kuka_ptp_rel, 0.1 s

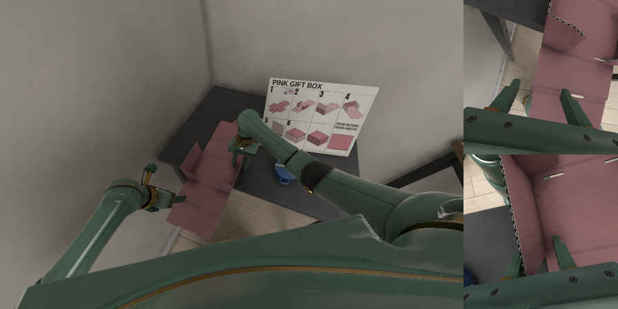R joints 39 11 -38 70 94 -131 -69, 435 -111 878, -30 17 -94, 50 86 -1, 40. L joints 0 32 -26 124 60 -94 38, 345 161 897, 29 -32 -90, -50 -85 14, 70. Torso joints 435. Base. Camera 107 -13 1461, 56 -11 -82, -19 -98 0

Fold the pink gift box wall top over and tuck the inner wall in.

R: PTP_REL {A1 -0.17, A2 0.06, A3 -0.08, A4 0.60, A5 -0.45, A6 0.23, A7 0.10}
R: GRIP(31.8)
